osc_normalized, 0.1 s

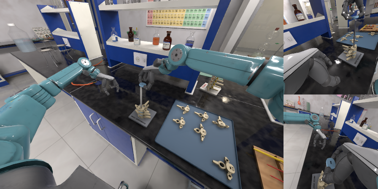R 489 187 254, -33 30 -90, 66 75 1, 18, tips 17 24 106, 17 69 108, 6 44 63. L 503 402 144, -27 -38 -88, -82 57 0, 30, tips 15 -16 124, 15 -78 125, 6 -43 74. Base. Head 23 40. Camera 129 34 527, 71 30 -64, 40 -92 0

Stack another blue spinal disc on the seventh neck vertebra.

[-0.009, 0.008, -0.010, 0.004, 0.003, -0.005, 0.94, 0.000, 0.000, 0.000, 0.000, 0.000, 0.000, 0.000, 0.000, 0.000, 0.000, 0.000, 0.000, 0.000, 0.000, 0.000, 0.36, 0.000, 0.000, 0.000, 0.000, 0.000, 0.000, 0.000, 0.000, 0.000, 0.000, 0.000, 0.000, 0.000, 0.000]
